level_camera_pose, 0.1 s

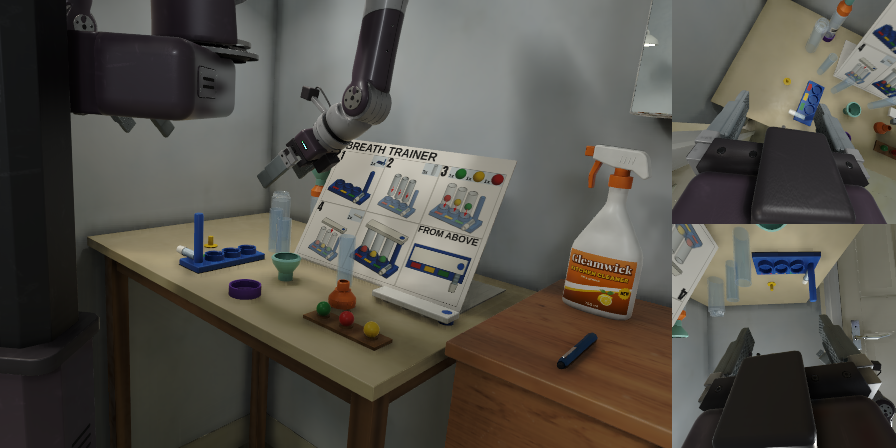R -89 136 973, -62 63 47, -54 9 -84, 94. L -366 69 1029, 33 71 62, 89 0 -46, 94. Base. Camera 344, 2 23 97, 100 -7 0
R478534493438563547446509416094 L409517507533571562589500454094 B500500500

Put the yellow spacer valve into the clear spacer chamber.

R478534492438563547446509416094 L409517506533571563589500454094 B508501508
